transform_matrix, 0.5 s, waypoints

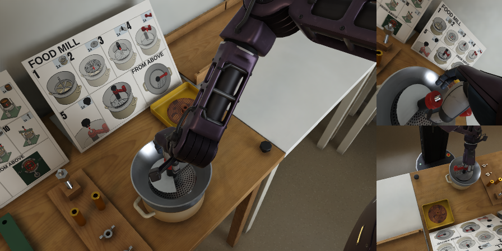R 467 -38 186, 0 -2 -100, 93 -36 1, 50, tips 13 8 104, 20 70 106, 5 71 105, -8 34 54, -18 33 48. Base. Camera 189 223 804, 39 -47 -79, -77 -64 0
matrix: 0.356 0.934 0.003 0.467 0.934 -0.356 -0.016 -0.038 -0.013 0.008 -1.000 0.186; gripper: 0.050; thumb: 0.013 0.008 0.104; index: 0.020 0.070 0.106; middle: 0.005 0.071 0.105; ring: -0.008 0.034 0.054; little: -0.018 0.033 0.048
base: 0.000 0.000 0.000

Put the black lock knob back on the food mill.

matrix: 0.357 0.934 0.002 0.467 0.934 -0.357 -0.017 -0.039 -0.015 0.008 -1.000 0.226; thumb: 0.013 0.007 0.104; middle: 0.005 0.070 0.105; ring: -0.008 0.033 0.055; little: -0.017 0.032 0.051
